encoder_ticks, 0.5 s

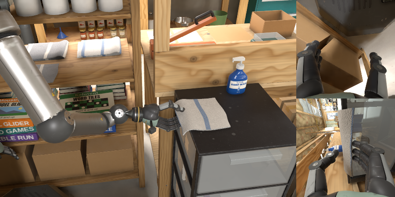R joints -5 39 -34 81 66 -26 -137, 512 -570 881, 69 -71 -13, -10 8 -99, 35, tips 0 -27 145, 23 25 146, 0 25 147, -23 25 147. L joints -20 6 -12 41 0 -15 1, 98 248 437, 9 0 -100, -97 21 -9, 126, tips 0 75 145, 23 -74 147, 0 -74 147, -23 -74 147. Torso joints 836. Camera -237 -1004 1571, 64 50 -58, 61 -79 -1
1993,2487,1660,2966,2799,1747,488,35,0,-27,145,23,25,146,0,25,147,-23,25,147,1821,2113,1908,2515,2053,1876,2060,126,0,75,145,23,-74,147,0,-74,147,-23,-74,147,836

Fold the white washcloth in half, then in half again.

1989,2494,1662,2981,2801,1739,481,17,0,-18,145,23,16,146,0,16,147,-23,16,147,1821,2113,1908,2516,2053,1876,2060,126,0,75,145,23,-74,147,0,-74,147,-23,-74,147,836
